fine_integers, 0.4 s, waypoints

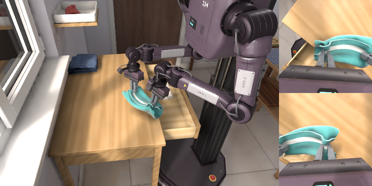R 369 -148 849, 2 16 -99, 50 -86 -13, 12. L 297 -17 851, 15 -6 -99, 48 -87 12, 7. Base. Camera 588 738 1577, -21 -74 -64, -96 27 0
36852,-14763,84919,-28917,-7663,-951,1171,29691,-1655,85117,29431,7769,1971,729,0,0,0

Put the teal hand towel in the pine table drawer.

21514,-16778,83461,-30519,-1012,-790,623,20932,-1733,83715,30663,934,1013,464,-3,-18,0
